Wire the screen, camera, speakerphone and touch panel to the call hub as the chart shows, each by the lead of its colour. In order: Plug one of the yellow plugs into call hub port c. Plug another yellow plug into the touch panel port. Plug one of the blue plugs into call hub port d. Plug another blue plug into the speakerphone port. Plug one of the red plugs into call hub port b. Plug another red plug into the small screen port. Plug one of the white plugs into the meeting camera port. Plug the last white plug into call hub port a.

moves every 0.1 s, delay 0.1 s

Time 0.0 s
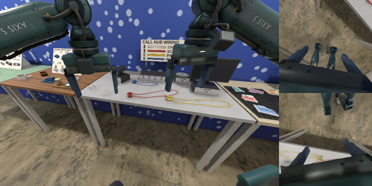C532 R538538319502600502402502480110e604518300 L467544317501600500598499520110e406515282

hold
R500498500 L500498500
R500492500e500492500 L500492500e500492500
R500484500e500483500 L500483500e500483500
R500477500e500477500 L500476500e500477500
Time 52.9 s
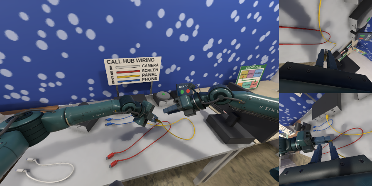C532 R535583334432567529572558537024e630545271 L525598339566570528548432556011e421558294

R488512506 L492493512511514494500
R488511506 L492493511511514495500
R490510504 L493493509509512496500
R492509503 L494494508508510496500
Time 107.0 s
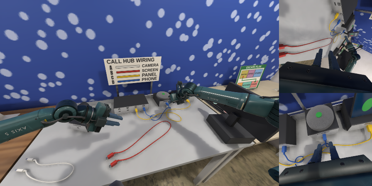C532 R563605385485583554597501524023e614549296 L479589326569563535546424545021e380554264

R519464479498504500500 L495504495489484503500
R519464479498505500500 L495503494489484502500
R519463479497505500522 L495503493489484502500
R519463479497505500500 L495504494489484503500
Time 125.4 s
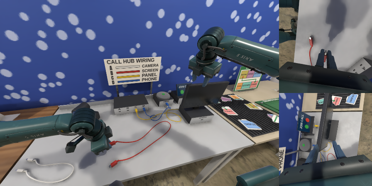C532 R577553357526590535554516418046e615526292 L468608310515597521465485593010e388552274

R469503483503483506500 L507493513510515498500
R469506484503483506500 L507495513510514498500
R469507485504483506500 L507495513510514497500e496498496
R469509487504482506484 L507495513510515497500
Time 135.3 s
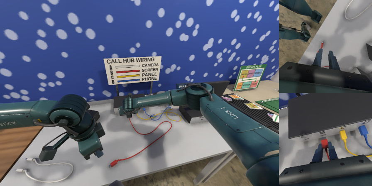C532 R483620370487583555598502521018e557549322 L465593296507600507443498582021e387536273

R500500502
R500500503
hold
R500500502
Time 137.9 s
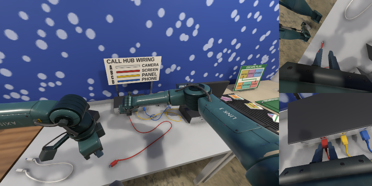C532 R483620373487583554598502521018e556550322 L465593296507600507443498582021e387536273

hold
hold
R500499498
hold
hold
R500500500
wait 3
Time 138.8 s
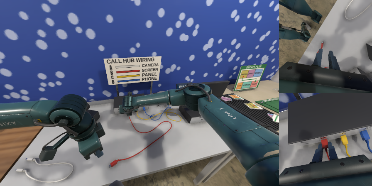C532 R483620374487583555598502521018e556550322 L465593296507600507443498582021e387536273

R500500500500500500514
R500500500500500500511
hold
hold
hold
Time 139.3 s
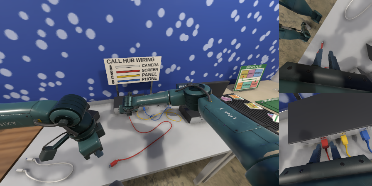C532 R483620374487583555598502521029e556550322 L465593296507600507443498582021e387536273

hold
R502491493 L502506500
R504481485 L505514499
R508471478499499502500 L509523498
R514467473498498504500 L511529498
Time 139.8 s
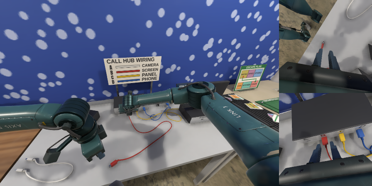C532 R484615369486583555598502522029e558548322 L466597296507600507443498582021e388538274

R523468471498497507500 L511532499
R530473470497496509500 L509533499
R534476470495495511500e561489483 L506530499
R535477470495495512500 L502525500
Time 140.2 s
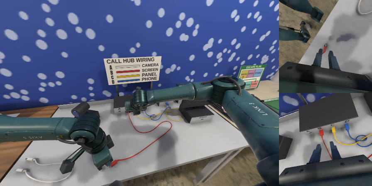C532 R494602357474582551596514526029e576541319 L470611295507600506443499582021e392545278

R535479470495495513500 L501519500e502509501
R536479470495495513500 L500513500
R536479471495495513500 L500507500
R536479471495494513500
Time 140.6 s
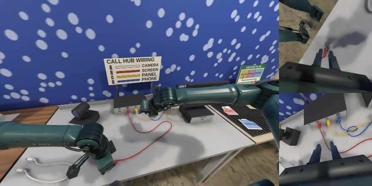C532 R509593344456579543589533531029e601539308 L471618295507600506443499582021e393550279

R536479471495494513500
R535479472496495512500
R531480475496495511500
R526483479496496510500
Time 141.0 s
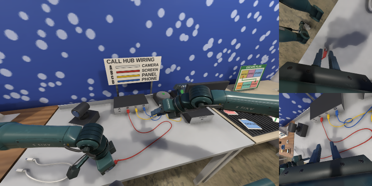C532 R523584332440572534579550535029e622541286 L470618295507600507443499582021e393550279

R520487485497497507500
R514491490498498505500
R507495495
hold
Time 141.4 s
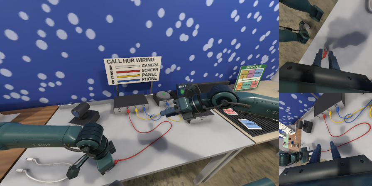C532 R531579326432567529573559536029e630543270 L470618295507600507443499582021e393550279

hold
hold
hold
L501502500
L501505500
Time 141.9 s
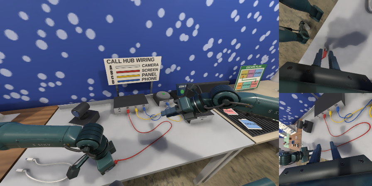C532 R531579326432567529573559536029e630543269 L470618295507600507443498582021e393550279

L500508501
L500510501
L500510500
L501509500
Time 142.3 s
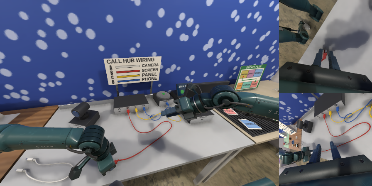C532 R531579326432567529573559536029e630543269 L471622295507600506443499582021e394552279

L501507500500499500500
L500505500
hold
hold
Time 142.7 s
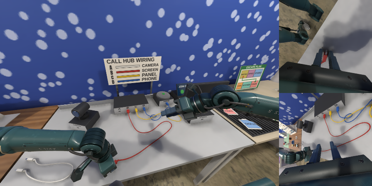C532 R531579326432567529573559536029e630543269 L471625295507600506442499582021e394554279

hold
L500500500500500500479
hold
hold
hold
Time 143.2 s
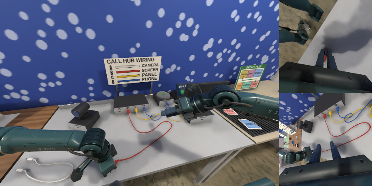C532 R531579326432567529573559536029e630543269 L471625295507600507442498582011e394554279

hold
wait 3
R500501501 L500489501
R499502501 L500477503501501500500
R498503501 L504468508503505499500
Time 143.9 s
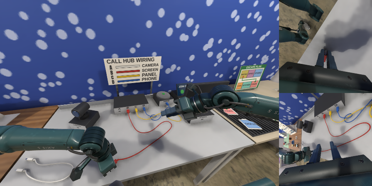C532 R531579326432567529573559536029e630543269 L471621296507600507442498582010e394553279

R497503502 L508466512505509499500e502478504
R498503502 L512472516508512498500
R498503502 L514482518510515497500
R497503502 L515489518511516497500
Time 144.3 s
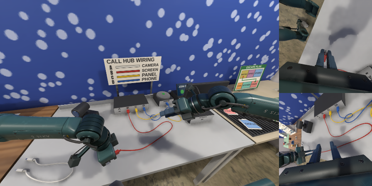C532 R530581327432567529573559536029e630543271 L474609301510598514455492589010e394546280

R496503502 L514492517511515497500
R496504501 L514495516510515497500
R496503501 L515496516510516497500
R496503502 L515496516510516498500
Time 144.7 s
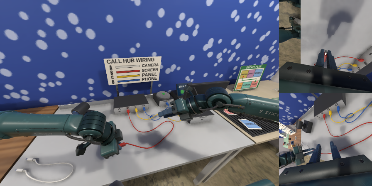C532 R528582328432567529573559536029e629543273 L480606308519595526475479595010e396545282

R497503503 L515496517511516497500
R497504502 L514496517511515497500
R496504502 L514495515511515497500
R496503502 L515494515511516497500
